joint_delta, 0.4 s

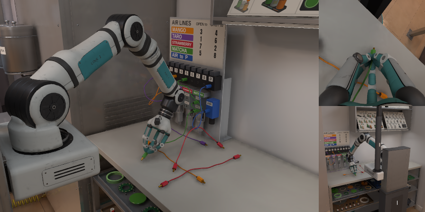R joints -19 58 81 8 74 -62, 505 188 42, -56 -4 -83, 19 96 -18, 5, tips 0 -12 148, 10 -3 148, 6 9 147, -5 9 147, -8 -3 147. Torso joints 764. Base. Camera -85 -710 594, 55 77 -32, 81 -58 0

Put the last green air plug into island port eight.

R513397600525419604495t500504498i494502497m494491493r506490494l508504495 B500500500
